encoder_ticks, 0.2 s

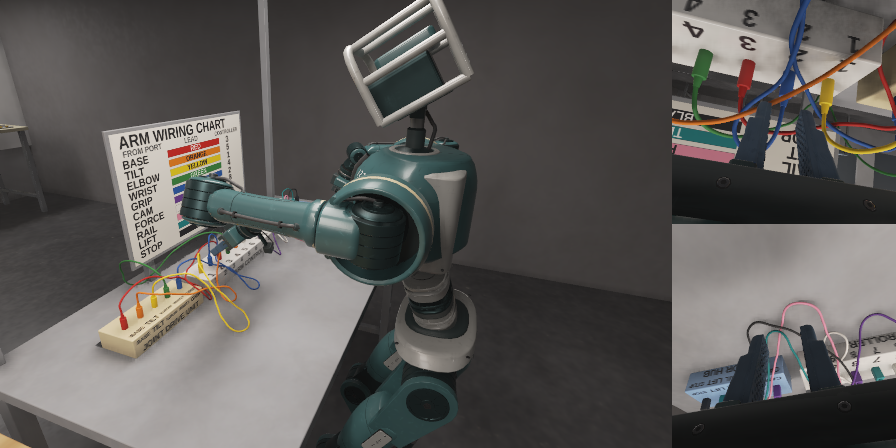R joints 95 104 -96 133 78 -72 30, 337 -408 152, 34 0 -94, 0 100 0, 30. L joints 94 4 -115 92 40 -72 107, 560 -34 112, 76 1 -65, -1 100 0, 24. Torso joints 403. Base. Camera -63 753 598, 30 -87 -39, -94 -33 3
3127,3236,951,3560,2937,1229,2393,30,3117,2097,739,3089,2505,1234,3266,24,403,0,0,2048

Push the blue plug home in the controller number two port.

3127,3236,950,3560,2937,1229,2393,30,3086,2088,729,3035,2482,1268,3257,24,403,0,0,2048
